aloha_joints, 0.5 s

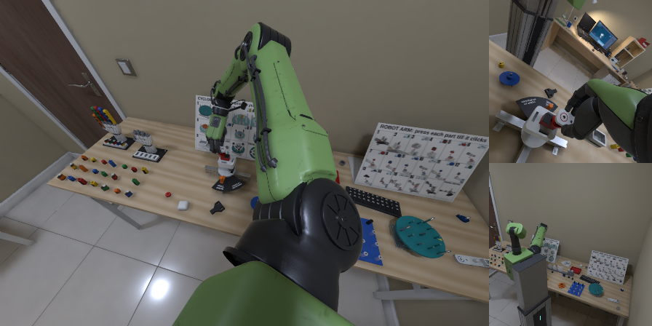R joints -59 129 69 71 37, 446 -431 202, 6 1 -100, -21 98 -1, 25, tips 14 24 125, 23 64 125, 6 64 125, -10 43 56. Torso joints 743. Base. Head -58 50. Camera 91 -66 694, 34 -54 -77, -85 -53 0
[-1.022, 2.259, 1.209, 1.238, 0.641, 0.26, 0.014, 0.024, 0.125, 0.023, 0.064, 0.125, 0.006, 0.064, 0.125, -0.010, 0.043, 0.056, 0.743, 0.000, 0.000, 0.000, -1.011, 0.873]

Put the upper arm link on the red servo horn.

[-1.020, 2.260, 1.208, 1.241, 0.643, 0.11, 0.015, 0.037, 0.122, 0.023, 0.059, 0.124, 0.006, 0.058, 0.122, -0.010, 0.043, 0.056, 0.736, 0.000, 0.000, 0.000, -1.011, 0.873]
